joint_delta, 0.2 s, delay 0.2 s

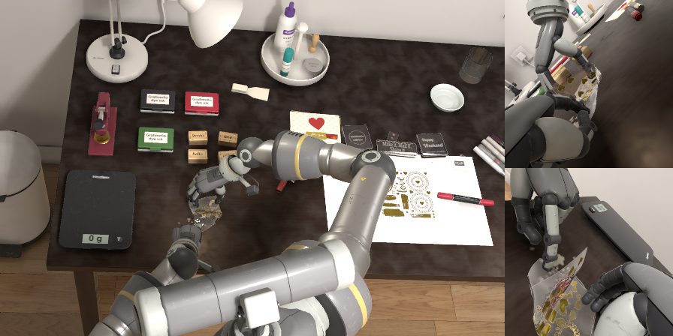R joints 85 74 -88 93 114 -37 -54, 586 -339 772, -2 3 -100, 59 81 1, 39, tips 13 13 104, 18 65 105, 4 65 105, -10 65 103, -23 67 92. L joints 70 4 -84 93 16 -55 42, 526 -229 757, 11 -15 -98, -60 77 -19, 0, tips 27 -66 79, 24 -93 101, 4 -34 54, -8 -32 50, -18 -32 46. Torso joints 169. Camera -20 426 2360, 31 -48 -82, -72 -68 12

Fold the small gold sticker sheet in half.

R496499500498505502492501t498500500i500500500m500501500r500500500l500500500 L512512506521520481492500t500500500i499507503m500500500r500500500l500501501
